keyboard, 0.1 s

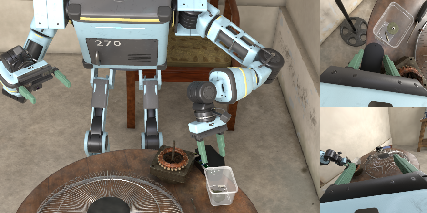R -307 868 1256, 66 7 -75, -75 4 -66, 110. L 196 1066 1202, 22 89 -40, -87 -1 -49, 57. Camera 1135, 2 59 81, 100 -3 0

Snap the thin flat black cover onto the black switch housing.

L> f6 s1 x12
